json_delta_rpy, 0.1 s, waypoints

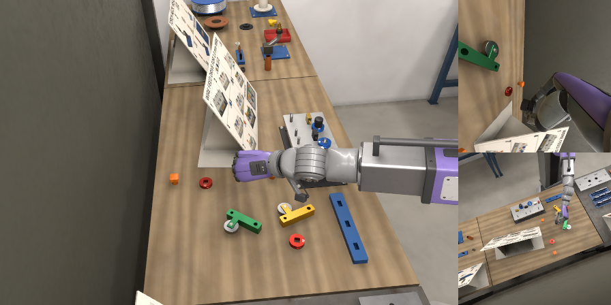R 666 -432 138, 5 -82 -57, 100 6 1, 5, tips 15 29 122, 15 65 123, 7 32 70, -8 28 64, -17 31 57. Base. Camera 815 267 834, -12 -74 -67, -98 20 -5

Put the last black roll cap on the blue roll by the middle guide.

{"arm": {"position": {"x": -45.3, "y": -21.2, "z": 10.0}, "rotation": {"roll": 0.0, "pitch": 0.0, "yaw": 5.5}, "grip": 0.00, "thumb": {"thumb_x": 0.8, "thumb_y": 9.9, "thumb_z": -2.9}, "index": {"index_x": 1.0, "index_y": -9.4, "index_z": -1.8}, "middle": {"middle_x": -0.1, "middle_y": -0.3, "middle_z": 0.5}, "ring": {"ring_x": -0.1, "ring_y": 0.0, "ring_z": -1.3}, "little": {"little_x": 0.7, "little_y": -0.2, "little_z": 1.4}}, "base": {"forward": -0.1, "left": 0.6, "turn_left": 0.0}}
